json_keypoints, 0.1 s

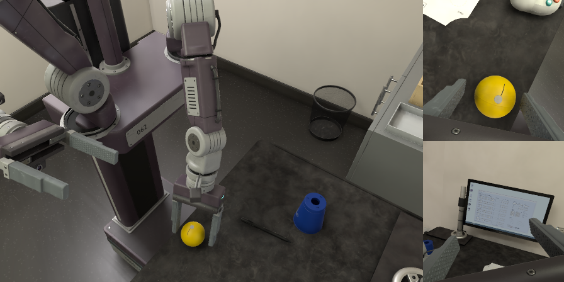R 304 -345 368, 97 23 -7, 24 -89 38, 110. L 386 -201 35, 10 -35 -93, -96 -28 0, 86. Camera 672 -488 796, -42 54 -73, 80 61 -1
{"right": {"points": [188.0, -372.5, 376.0, 289.0, -287.0, 342.6, 320.0, -403.1, 392.4]}, "left": {"points": [374.5, -159.8, 147.3, 335.2, -216.0, 35.4, 437.2, -186.8, 35.2]}}

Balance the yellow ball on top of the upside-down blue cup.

{"right": {"points": [187.9, -372.3, 376.0, 288.9, -286.8, 342.6, 319.9, -402.8, 392.6]}, "left": {"points": [375.1, -162.5, 139.9, 336.4, -218.6, 28.1, 437.2, -190.0, 28.0]}}
